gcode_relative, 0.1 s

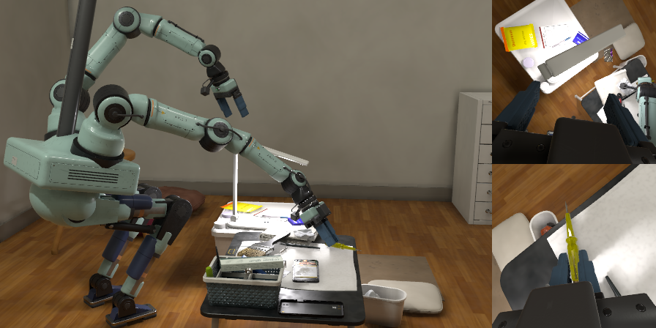R 502 -521 284, 23 -58 -79, -96 -28 -7, 15. L 444 -88 656, 41 -11 -91, -2 -99 11, 94. Camera -751 -1735 914, 59 78 -21, 80 -60 -1

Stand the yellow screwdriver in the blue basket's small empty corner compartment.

T1 G91 G1 X0.0 Y0.0 Z0.0 A0.0 B0.0 C0.0 S0.0
T2 G91 G1 X0.0 Y0.0 Z0.0 A0.0 B0.0 C0.0 S94.0
